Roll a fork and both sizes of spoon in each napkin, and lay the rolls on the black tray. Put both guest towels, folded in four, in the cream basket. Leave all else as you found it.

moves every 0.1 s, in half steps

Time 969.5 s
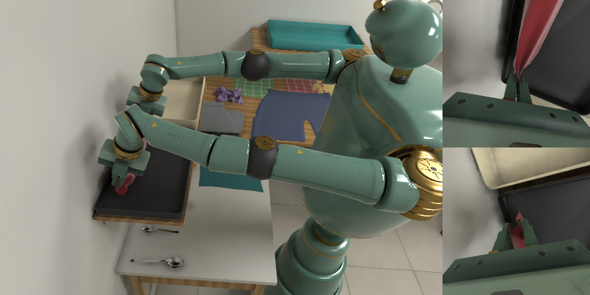C542 R445653446469595505595531493026e534604463 L442653385461592503592539498004e529604363

R502506502 L504506500
R502512502 L504512500
R502516502500502502500 L502516500
R502518504 L502518500502498502500
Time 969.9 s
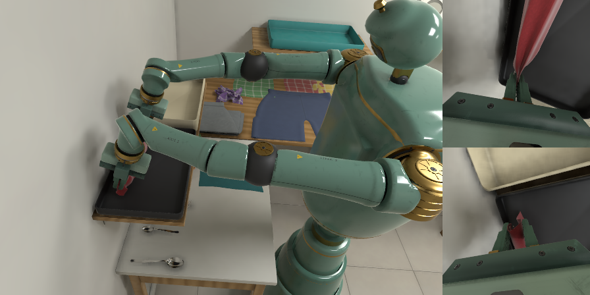C542 R445656447468595505594532493026e534605465 L443656385461592503592539499004e529605361

R504516504 L504518500
R506514502500500502500 L508514498500500504500
R510512499502500504500 L512510497500500504500
R516510499500500506500 L516508497500500506500e497498444
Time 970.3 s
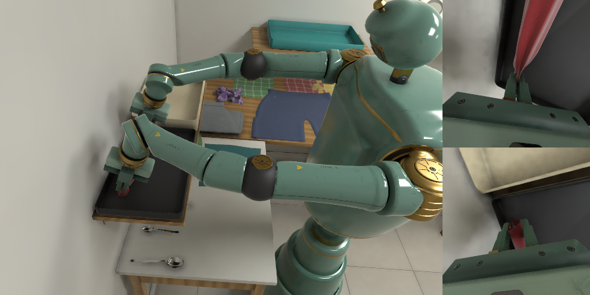C542 R447659447466594506594534493026e534607471 L444659385459591503591541499004e528607353

R518510499500500506500 L518508499500500506500e499492450
R518508499500500506500 L520506499500502506500
R518506499500500506500 L518506501502502506500
R518506499500500508500 L518506499502500506500
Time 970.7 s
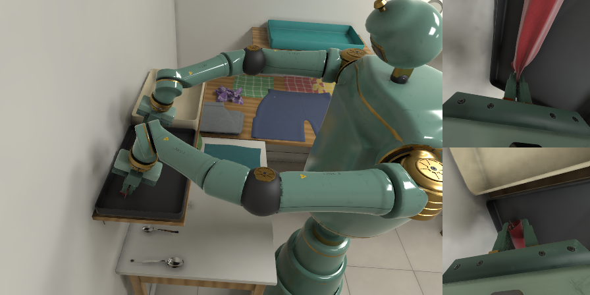C542 R450661447462592506592539493026e535609480 L448661385454589504589546499004e528606343

R518506499500500508500 L520504501500500508500
R518504499500500506500 L520502499500500508500
R518504501498500506500 L518502499500500508500
R518506501498500508500 L516504497500500506500
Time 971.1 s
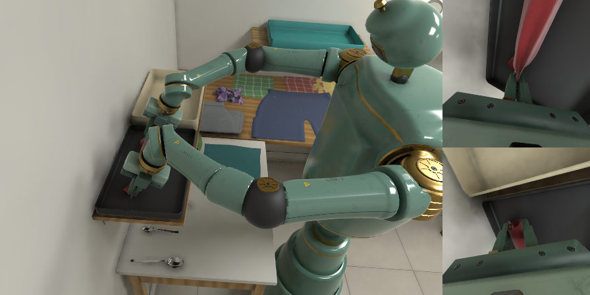C542 R454662447457590506590544493026e536610487 L452662385449586504586551499004e529605336

R518508499500500508500 L516506497500500506500
R518506499500500508500 L516506497500500508500
R516504499500500508500 L518504499500500508500
R516504499500500508500 L518504497500500508500
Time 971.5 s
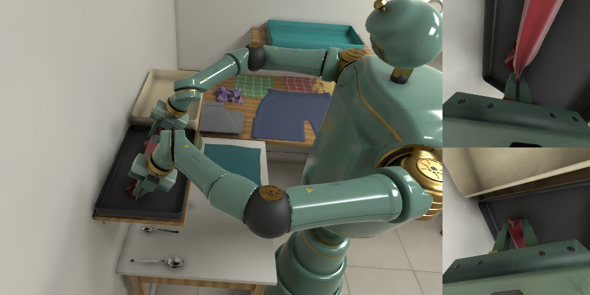C542 R457664446451587506587549493026e538611493 L455664384445583504583555499004e530605331

R516504499500500506500 L516506497502502508500
R512504499500500506500 L512504497502502506500
R508502500 L508502500500500504500
L504500500
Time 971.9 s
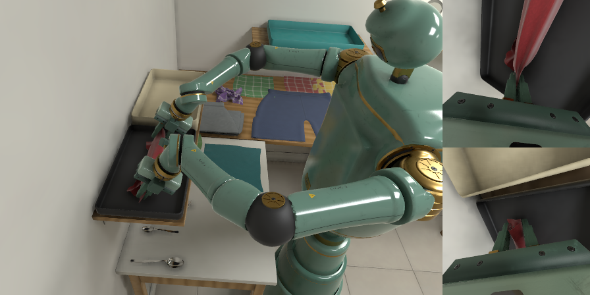C542 R459665446448585506585552493026e539612496 L457665384441581504581559500004e530606328

hold
hold
hold
R502498500500500500518 L502498500500500500522
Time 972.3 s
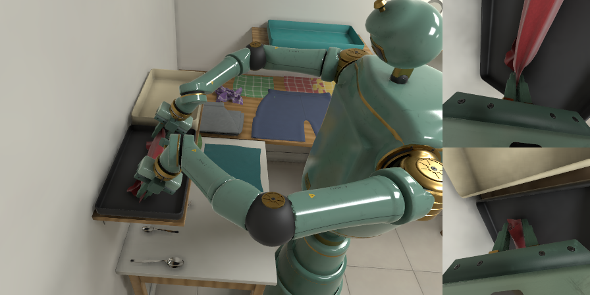C542 R459665446448585506585552493026e539612496 L457665384441581504581559500004e530606328

hold
L502498500
hold
hold
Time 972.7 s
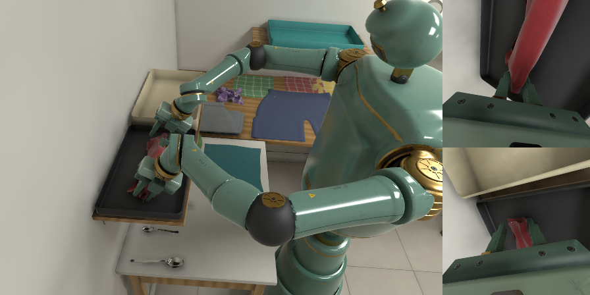C542 R459665446448585506585552493044e539612496 L457665384441581504581559500026e530606328

hold
hold
R502498502 L502496498
R502494506 L502494494
R503490512500500498500 L503492488500500498500
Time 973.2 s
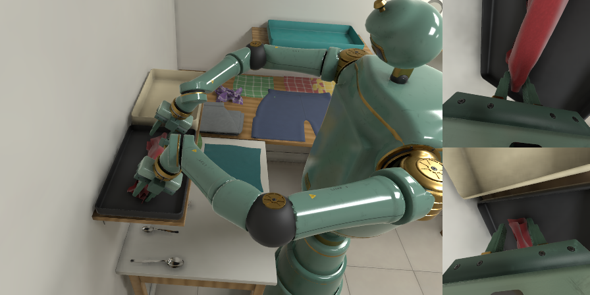C542 R459664447449586506585552493044e539612496 L457664383442581504581559500026e531606327

R503488516500500496500 L503490486500500496500
R505488518500500496500 L503488486500500496500
R505486520500500496500 L503486484500500494500
R507482520500500494500 L505484486500500492500
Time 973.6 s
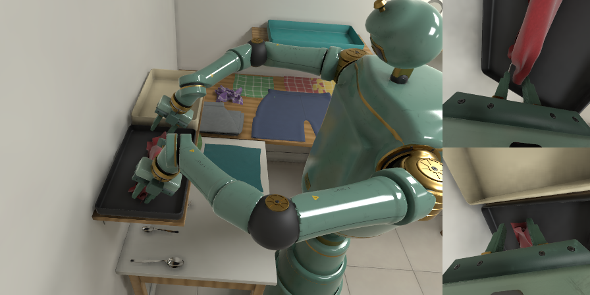C542 R460662451451587506587549493044e540610499 L458662380445583504583555499026e531604325

R511476515499500490500 L507478488499500490500
R515470509499500484500 L511468489499500486500
R518462503499500480500 L518458491501500480500
R526456499499500476500 L526452495501500476500
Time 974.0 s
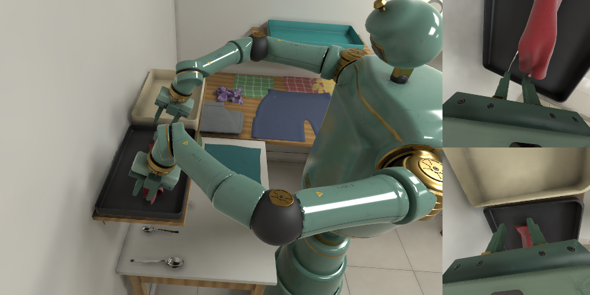C542 R463656453460592505591540493044e540605499 L460656378453588503588547499026e531600325

R534456496499500474500 L534454500499500474500
R542462492498500470500 L542458504498500470500
R547472489498500468500 L548464505500500468500
R541480490499500474500 L542472506501500474500
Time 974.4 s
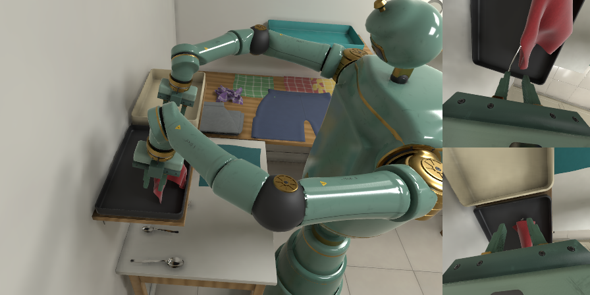C542 R472648451483598504598518493044e539598496 L469646378475597503597525498026e531594328

R529484490501500482500 L530480504499500482500
R516492495501500490500 L518490503499500490500
hold
hold
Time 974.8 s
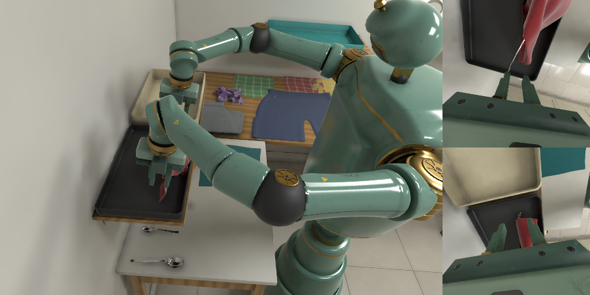C542 R474646450489599504599512493044e538596494 L471645379480598502598520498026e531592329

hold
hold
hold
R500500500
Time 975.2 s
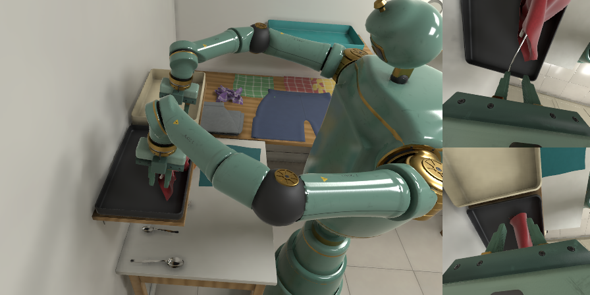C542 R474646450489599504599512493044e538596494 L471645379481598502598520498026e531592329

hold
hold
hold
hold
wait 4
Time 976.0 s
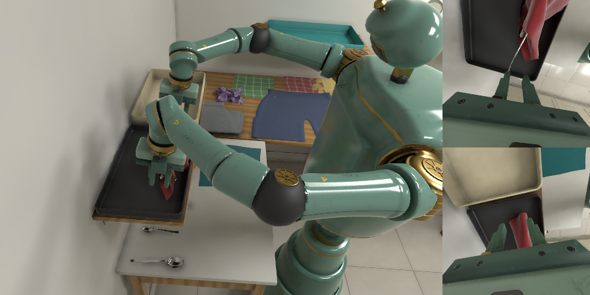C542 R474646450489599504599512493044e538596494 L471645379481598502598520498026e531592329

hold
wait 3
R502488498498500500516
R504476494494500500500
R505460486490500501500
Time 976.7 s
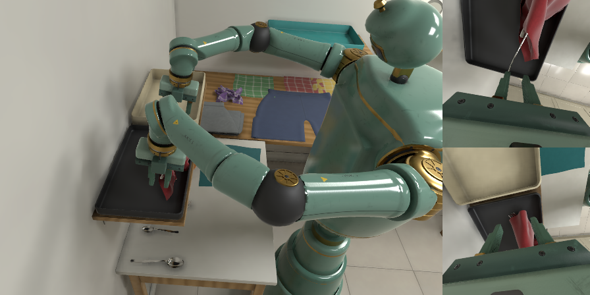C542 R474643449489599502599512493060e539595494 L471645379481598502598520498026e531592329

R507452478488502501500
R506454464486504501500
R507464448486506501500
R506474436486508501500
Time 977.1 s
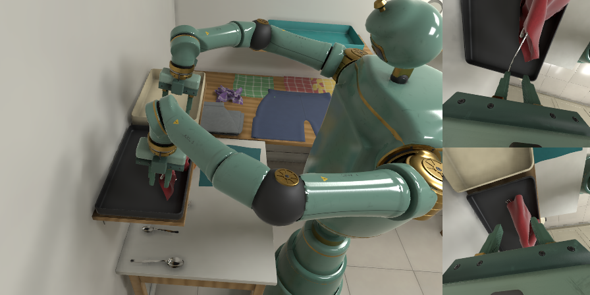C542 R476635440488599492599511488060e539592493 L471645379480598502598520498026e531592329

R506478426484510503500
R504480424484512503500
R502482426486512501500
R502488432488510501500
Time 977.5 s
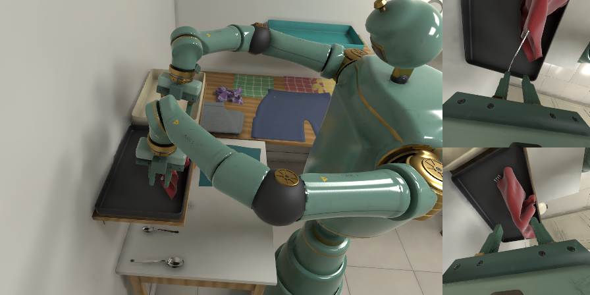C542 R476631427486598484597511480060e536593485 L471645379480598502598520498026e531592329

R500494438490506503500
R501504450494504502500
R502512460
R502510472
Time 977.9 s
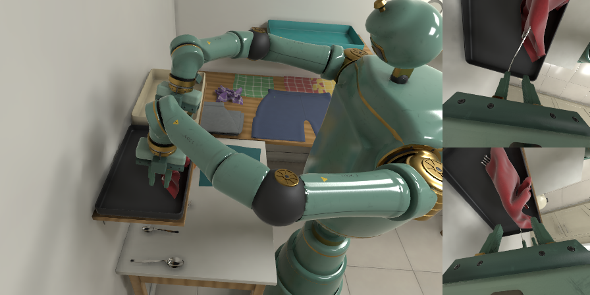C542 R476632414485597480596510476060e535594478 L471645379480598502598520498026e531592329

R501506480
hold
hold
hold
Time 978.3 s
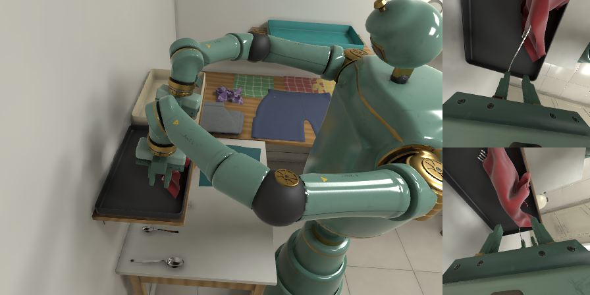C542 R476633413485597480596510476060e535595476 L471645379480598502598520498026e531592329

hold
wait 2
R498504500500500500490
R494510498500502500500
R492520496
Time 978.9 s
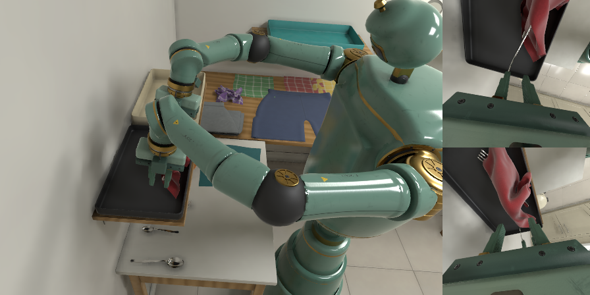C542 R475634413484597480596510475050e535595476 L471645379480598502598520498026e531592329

R492528496500504500500
R494530496500504500500
R498526494
R498524494
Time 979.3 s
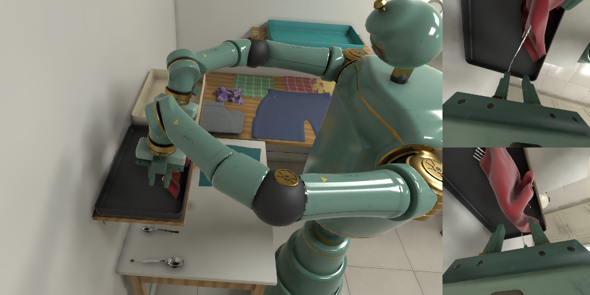C542 R474639412484597481596510473050e534599474 L471645379481598502598520498026e531592329

R498524492
R498524492
R498524494
R498520496
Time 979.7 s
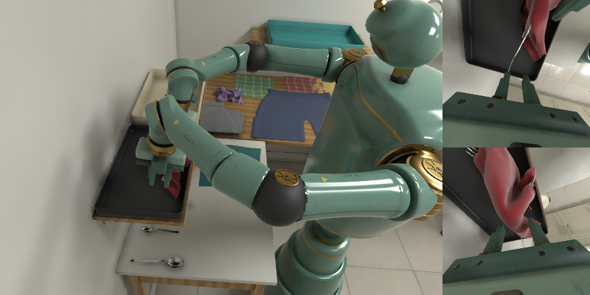C542 R473645410484597481596510473050e534602473 L471645379480598502598520498026e531592329

R500514498
hold
hold
R500498500
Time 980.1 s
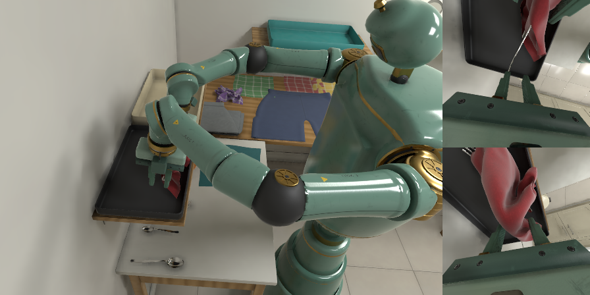C542 R473647410484597481596510473050e534603472 L471645379481598502598520498026e531592329

hold
hold
R502498500500500500460
R502498500500500500460
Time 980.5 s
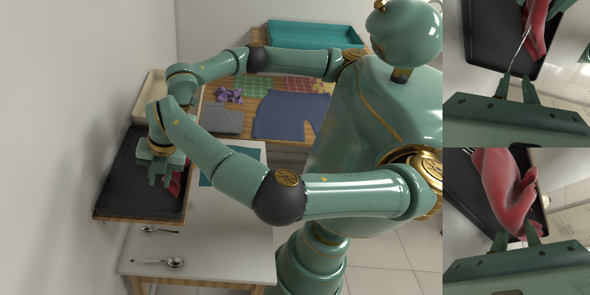C542 R473647410484597481596510473018e534603472 L471645379481598502598520498026e531592329

R502498500500500500468
hold
hold
R496498508
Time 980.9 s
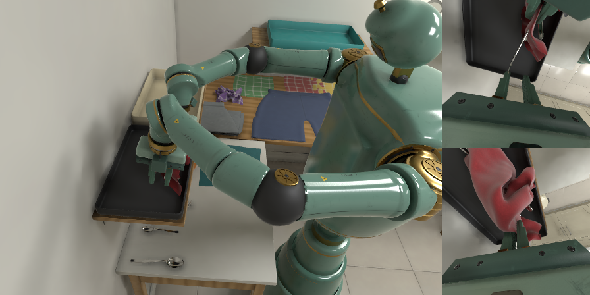C542 R473648409485597480596510475005e534603471 L471644380480598503598520498026e531592329

hold
hold
hold
hold
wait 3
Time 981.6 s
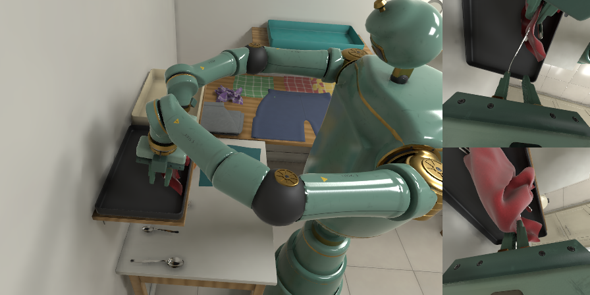C542 R473648409485597480597510476004e534603471 L471644380480598503598520498026e531592329

hold
L499502490
L499502488
hold
L499502486
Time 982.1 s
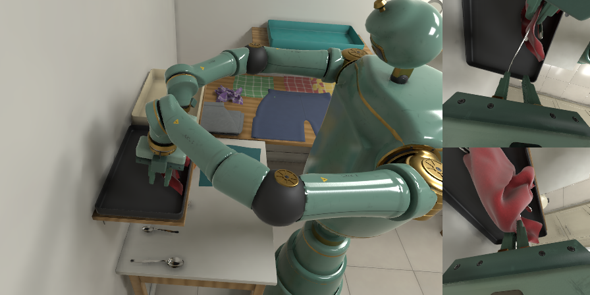C542 R473648409485597480597510476004e534603471 L471644380480598504598520497026e531593329

L499502486498498500500
L499502484
hold
hold
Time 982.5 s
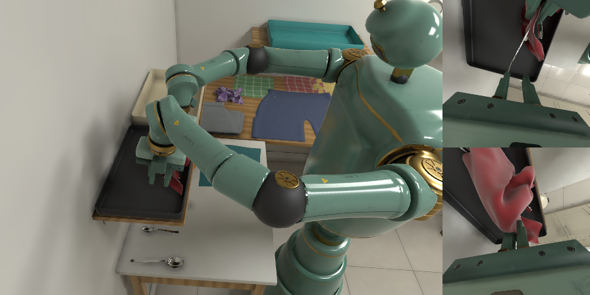C542 R473648408485597480597510476004e534603471 L471644380480598504598520497026e531593328

hold
L499500486500496498500
L499500484502496498500e505492490
L497500482506498500500e505496484
L497500482508498500500e505504480
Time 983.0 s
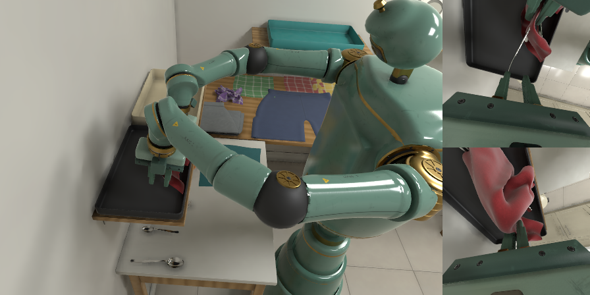C542 R473648408485597480597510476004e534603471 L471644380480598508598520497026e532592327

L497502480510496499500e505510476
L497500480512496499500
L499500480512496499500
L497500480512494499500
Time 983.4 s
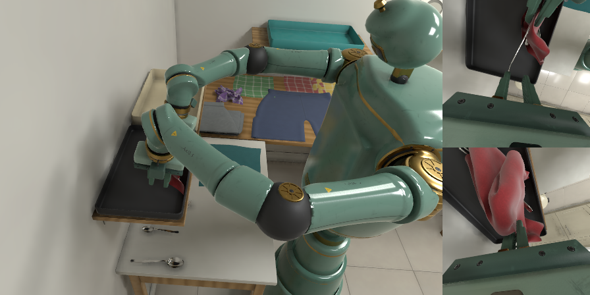C542 R473647408485597480597510476004e534603471 L471644379481597516598520498026e533594323

L497500478512494499500
L497502478512496499500
L497502476508496500500
L497502476504494498500
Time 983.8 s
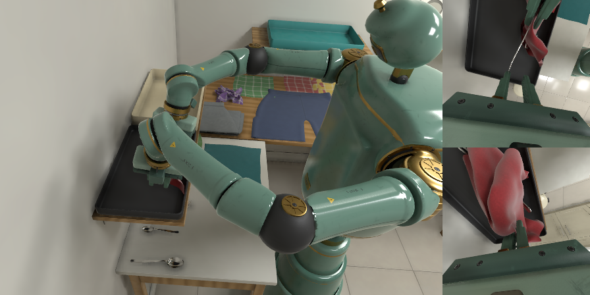C542 R473647408485597480597510476004e534603471 L471645379481595526598519500025e534597319

hold
L497500478498494500500
hold
hold
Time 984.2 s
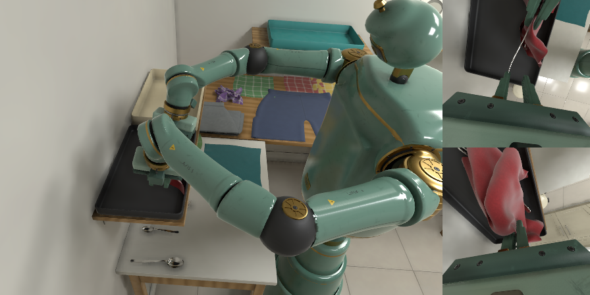C542 R473648407485597480597510476004e534603471 L471645379482594528598519500025e534597319

hold
hold
hold
hold
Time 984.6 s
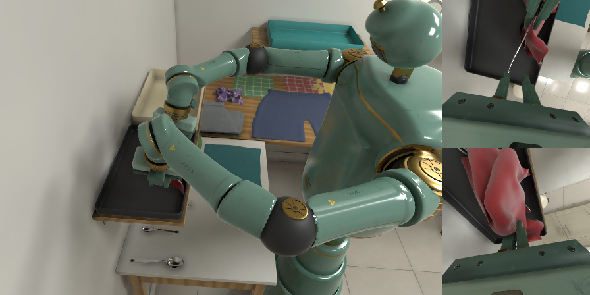C542 R473648407485597480597510476004e534603471 L471645379482594528598519500025e534597319

hold
hold
hold
hold
hold
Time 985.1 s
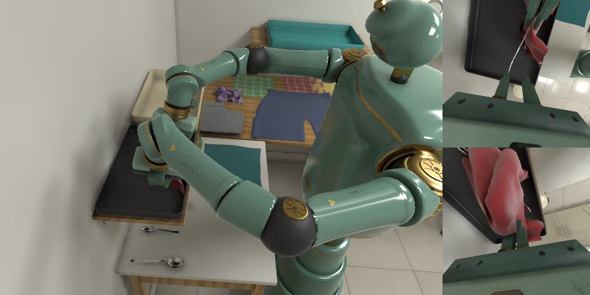C542 R473648407485597480597510476004e534603471 L471645379482594528598519500025e534597319

hold
hold
hold
hold
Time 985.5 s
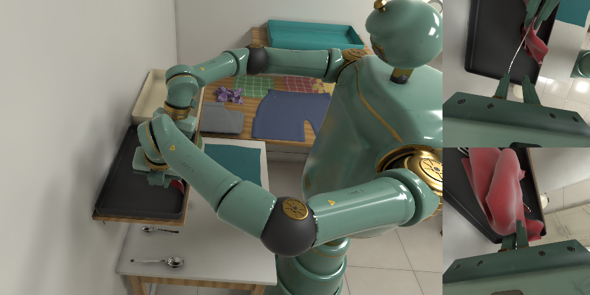C542 R473648407485597480597510476004e534603471 L471644379482594528598519500025e534597319

hold
hold
hold
hold
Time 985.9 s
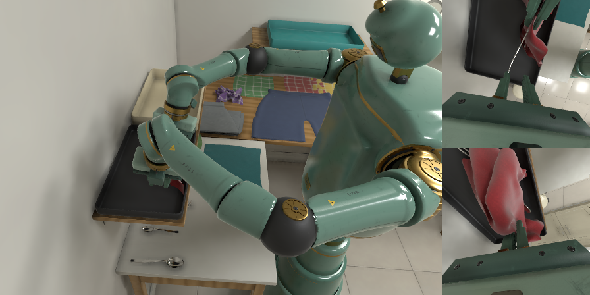C542 R473648407485597480597510476004e534603471 L471644379482594529598519500026e534597319

hold
hold
hold
hold
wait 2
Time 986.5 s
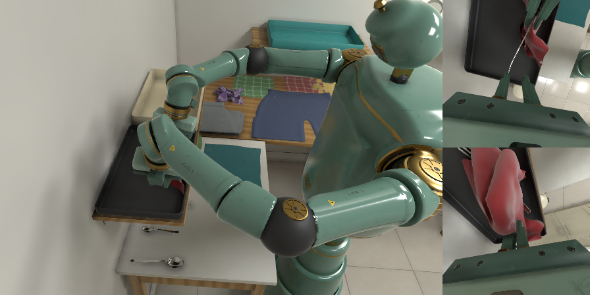C542 R473648407485597480597510476004e534603471 L471644379482594529598519500026e534597319

hold
hold
hold
hold
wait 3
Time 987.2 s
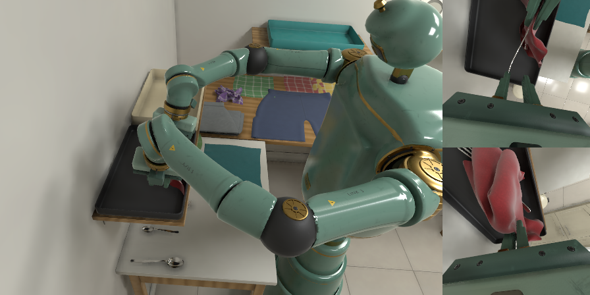C542 R473648408485597480597510476004e534603471 L471644379482594529598519500026e534597319

hold
hold
hold
hold
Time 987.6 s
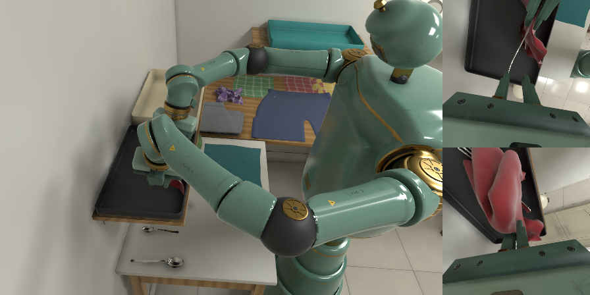C542 R473648408485597480597510476004e534603471 L471644379482594529598519500026e534597319

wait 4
L495504478496498500500
L495502478496506500500
L495502478496514500500
L495502478494520500500
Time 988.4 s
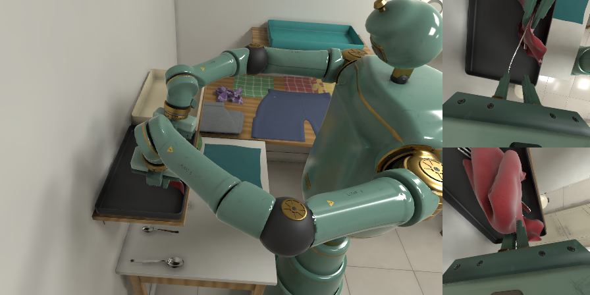C542 R473648408485597480597510476004e534603471 L471644378484594530598519493026e533598319

L495502478494524500500
L495502480496526500500
L495502480496524500500
L495502482496522500500
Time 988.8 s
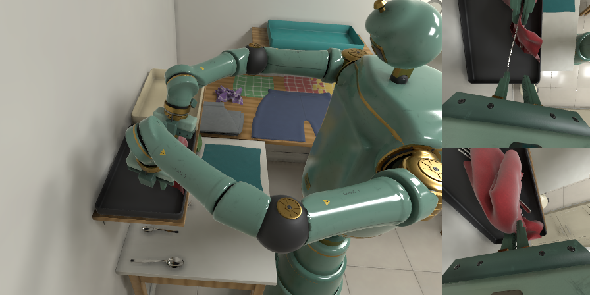C542 R473648408485597480597510476004e534603471 L470644378490594533595519474026e532600322

L497504482496522500500
L499504482496520500500
L497502482496520500500
L497502482494520498500
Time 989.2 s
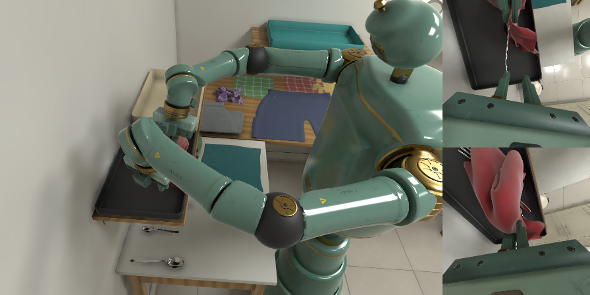C542 R473648408485597480597510476004e534603471 L469645378494594534590520461027e531601324

L497502482496520498500
L497502482496520500500
L497502482496516500500
L497502482496510500500
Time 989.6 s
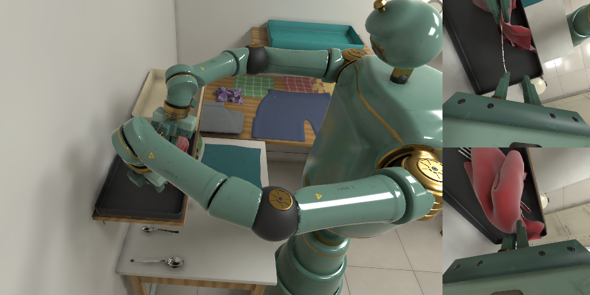C542 R473648408485597480596510475004e534603471 L469645377499594534583520447027e530601328

hold
hold
hold
hold
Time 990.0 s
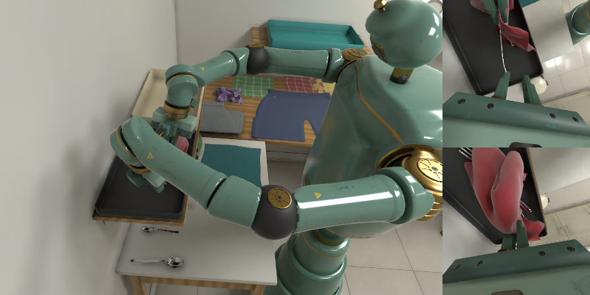C542 R473648408485597480596510475004e534603471 L468645377501594534581520444027e530601328

hold
hold
hold
hold
